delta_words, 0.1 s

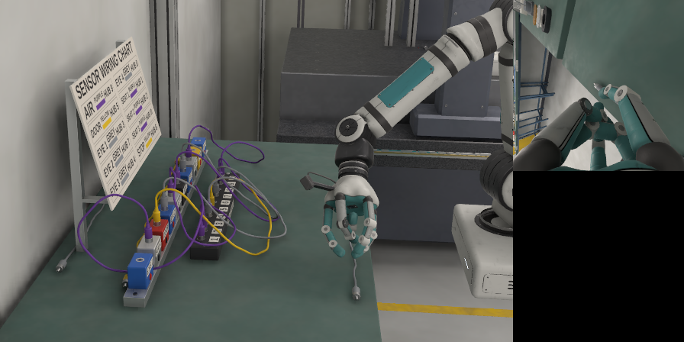R 188 666 1367, -10 68 -73, 57 64 52, 25, tips 0 23 110, 13 -4 147, -16 -18 81, -8 11 146, -24 -7 147. Base. Camera 738, 1 35 94, 100 -2 0

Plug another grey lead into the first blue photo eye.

R right 14 down 18 near 2 tipnear 1 cw 1 tipright 4 open 1t500504490i500500500m503502512r501501500l500500500
